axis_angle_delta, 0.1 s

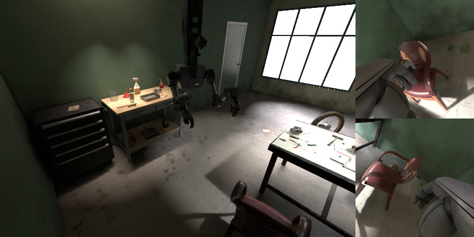R 582 -217 346, 0 0 -100, 95 30 0, 70, tips 15 4 124, 24 89 125, 5 89 125, -11 40 66, -27 37 60. L 500 273 347, 0 0 -100, -96 29 0, 70, tips 14 -4 124, 24 -89 125, 5 -89 125, -11 -40 66, -27 -38 59. Base. Camera 1690 -637 1037, -85 25 -47, 28 96 0

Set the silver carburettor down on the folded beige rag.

right position: 0.1 0.0 0.0; gripper: 7.0; thumb: 0.0 0.1 0.0; index: 0.0 0.1 0.0; middle: 0.0 0.0 0.0; ring: 0.0 0.0 0.0; little: 0.0 0.0 -0.1
left position: 0.0 0.0 0.0; gripper: 7.0; thumb: 0.0 0.0 0.0; index: 0.0 -0.1 0.0; ring: 0.0 0.0 0.0; little: 0.0 0.0 -0.1
base: 0.5 1.1 1.6
